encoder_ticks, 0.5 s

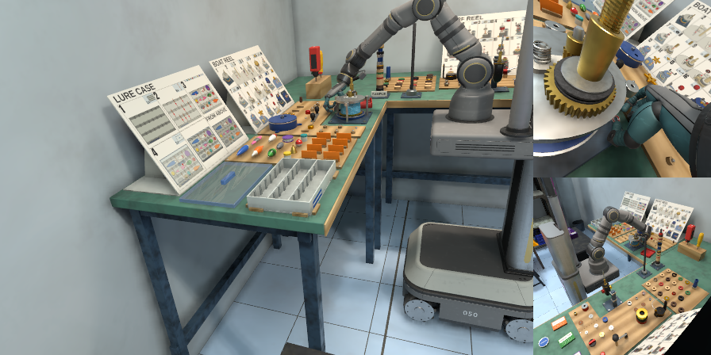R joints 2 28 -11 102 60 45 -82, 525 15 811, -11 17 -98, 85 53 0, 12, tips 14 22 91, 14 57 92, 5 36 62. Torso joints 428. Base. Camera 167 1428 1223, 40 -82 -42, -91 -39 -11
2074,2366,1917,3212,2725,2559,1114,12,14,22,91,14,57,92,5,36,62,428,0,0,2048

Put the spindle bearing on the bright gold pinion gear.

2075,2372,1924,3221,2737,2548,1099,10,14,25,91,14,54,92,5,36,63,428,0,0,2048
